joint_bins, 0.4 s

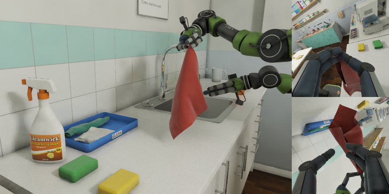R joints -20 -2 115 -14 -44 -69, 609 23 186, 63 76 -18, -69 65 32, 24, tips 0 -21 146, 12 20 146, -12 20 147. L joints -28 59 53 -62 -107 150, 669 119 366, -32 91 -27, 86 15 -49, 0, tips 0 5 143, 12 -6 144, -12 -6 145. Torso joints 694. Base. Camera 331 908 381, 53 -81 -24, -84 -55 1

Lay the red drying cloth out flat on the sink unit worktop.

119 128 128 104 141 76 49 128 128 128 128 128 128 128 128 128 128 128 128 128 128 128 0 128 128 128 128 128 128 128 128 128 128 128 128 128
